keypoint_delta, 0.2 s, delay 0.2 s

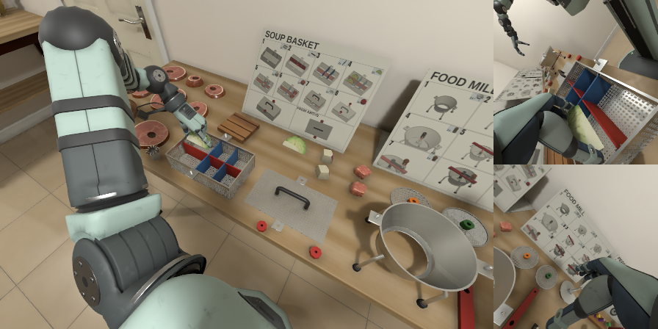R 501 288 104, 0 100 0, 61 0 79, 81, tips 13 -10 103, 18 89 104, 3 89 105, -11 90 102. L -152 470 460, 7 99 8, -85 2 52, 55, tips 13 7 104, 12 -85 105, 5 -38 53, -8 -36 47. Base. Head 38 52. Camera 546, 0 79 61, 100 0 0

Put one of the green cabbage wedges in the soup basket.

R500500500t500500500 L500511500513500493487501509t501483502i500512503m500500500r500500500 B500500500
